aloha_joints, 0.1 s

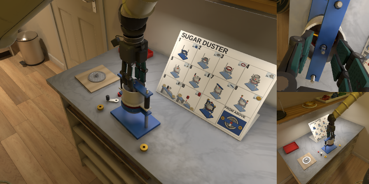R joints 160 50 -3 128 -71 -47 -23, 531 -434 212, 0 0 -100, 86 -51 0, 44. Torso joints 773. Base. Camera -46 -655 680, 72 25 -65, 33 -94 0
[2.785, 0.874, -0.058, 2.230, -1.245, -0.826, -0.396, 0.39, 0.773, 0.000, 0.000, 0.000]

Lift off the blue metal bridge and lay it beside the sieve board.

[2.766, 0.872, -0.058, 2.228, -1.259, -0.808, -0.387, 0.39, 0.774, 0.000, 0.000, 0.000]
